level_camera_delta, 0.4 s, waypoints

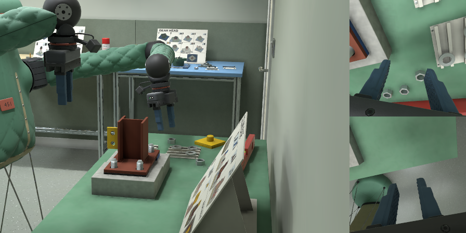R -262 266 1222, 0 100 0, -15 0 -99, 28. L -22 468 1728, 15 98 -13, 63 0 78, 52. Camera 602, 0 24 97, 100 -2 0

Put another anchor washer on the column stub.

R500500500 L563507546500470500503
